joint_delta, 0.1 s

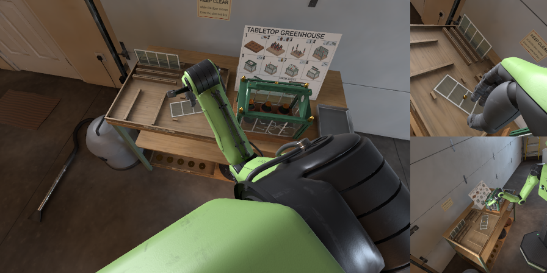R joints 16 10 121 -101 16, 510 -222 234, 0 0 -100, 96 -27 0, 21, tips 15 29 124, 24 64 126, 7 65 125, -10 40 66. Torso joints 778. Base. Camera 107 -34 755, 42 -25 -87, -52 -85 0

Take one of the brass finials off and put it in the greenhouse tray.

R500500500500500501t500500500i500501500r500500500 B500500440
